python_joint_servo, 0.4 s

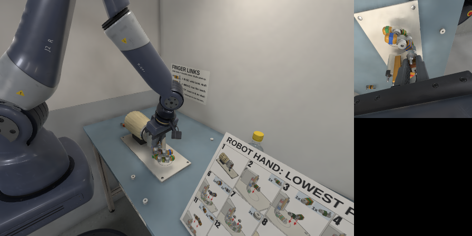R joints 19 39 106 25 47 45, 407 -48 133, -3 34 -94, -99 -11 -1, 15. Torso joints 577. Base. Camera 121 -472 500, 60 66 -46, 75 -66 3
arm.servo_j([0.338, 0.680, 1.846, 0.444, 0.816, 0.781])
arm.gripper.move(0.015)
torso.move(0.577)
base.move(0.000, 0.000, 0.000)

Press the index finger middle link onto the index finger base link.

arm.servo_j([0.340, 0.683, 1.843, 0.447, 0.821, 0.778])
arm.gripper.move(0.030)
